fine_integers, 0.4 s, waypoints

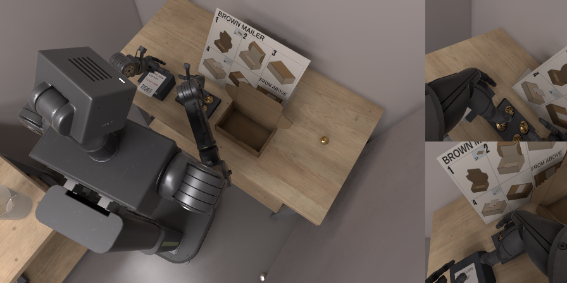R 495 67 179, 31 77 -56, 61 -61 -50, 43, tips 13 2 105, 12 77 106, 5 37 62, -9 33 55, -18 33 50. L 491 172 177, 34 -75 -56, -59 -64 50, 43, tips 12 -2 105, 13 -77 106, 6 -37 62, -8 -34 55, -18 -33 50. Base. Camera -16 -294 1200, 29 15 -95, 44 -90 -1
49466,6679,17875,-21806,-6016,-7242,4267,1265,155,10462,1231,7667,10576,523,3698,6224,-855,3349,5519,-1763,3308,4961,49114,17176,17650,22008,-5628,7492,4299,1249,-154,10457,1290,-7731,10550,552,-3695,6206,-785,-3407,5526,-1780,-3292,4990,0,0,0

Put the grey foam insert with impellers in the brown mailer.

49106,6504,18075,-21786,-6119,-7281,4268,1260,167,10463,1233,7644,10571,523,3705,6148,-862,3346,5485,-1766,3294,4828,48754,17002,17850,22011,-5639,7510,4382,1247,-184,10459,1295,-7670,10547,553,-3697,6216,-797,-3342,5463,-1745,-3327,4899,-3609,-193,-1340
